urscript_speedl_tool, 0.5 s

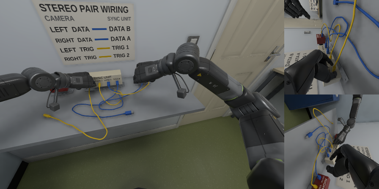R 3 265 400, -17 71 68, -97 0 -25, 10, tips 15 29 124, 15 65 125, 6 44 74, -10 40 66, -22 39 60. L -280 339 455, -19 67 72, -97 0 -25, 11, tips 15 -28 124, 15 -66 125, 6 -43 72, -10 -41 64, -21 -39 58. Base. Camera 397, 2 65 76, 100 -2 0

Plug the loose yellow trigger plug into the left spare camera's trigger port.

speedl(in_tool([0.000, -0.001, -0.001, 0.00, 0.00, 0.00]), a=5) # right
rq_move(229) # right
set_thumb([0.000, 0.000, 0.000]) # right
set_index([0.000, 0.000, 0.000]) # right
set_middle([0.000, 0.000, 0.000]) # right
set_ring([0.000, 0.000, 0.000]) # right
set_little([0.000, 0.000, 0.000]) # right
speedl(in_tool([0.003, 0.016, -0.077, -0.32, -0.02, -0.26]), a=5) # left
rq_move(226) # left
set_thumb([0.000, 0.000, 0.000]) # left
set_index([0.000, 0.000, 0.000]) # left
set_middle([0.000, -0.001, 0.004]) # left
set_ring([0.000, 0.000, 0.003]) # left
set_little([0.000, 0.000, 0.003]) # left
set_base([0.000, 0.000, 0.000])
